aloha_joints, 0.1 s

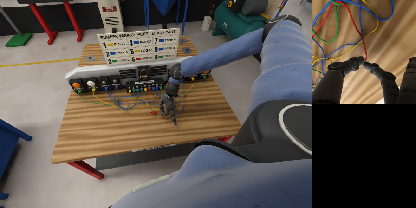R joints 82 64 -119 115 -48 -16 -47, 580 -376 918, 9 15 -98, -100 -2 -10, 53, tips 0 -9 175, 15 125 157, -15 8 176. Torso joints 945. Base. Head -30 53. Camera 120 -47 1753, 52 -30 -80, -51 -86 0
[1.440, 1.122, -2.082, 2.014, -0.831, -0.277, -0.828, 0.35, 0.000, -0.009, 0.175, 0.015, 0.125, 0.157, -0.015, 0.008, 0.176, 0.945, 0.000, 0.000, 0.000, -0.532, 0.918]

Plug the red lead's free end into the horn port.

[1.422, 1.131, -2.088, 2.003, -0.809, -0.277, -0.868, 0.34, 0.000, -0.008, 0.174, 0.015, 0.126, 0.156, -0.015, 0.006, 0.175, 0.945, 0.000, 0.000, 0.000, -0.531, 0.918]
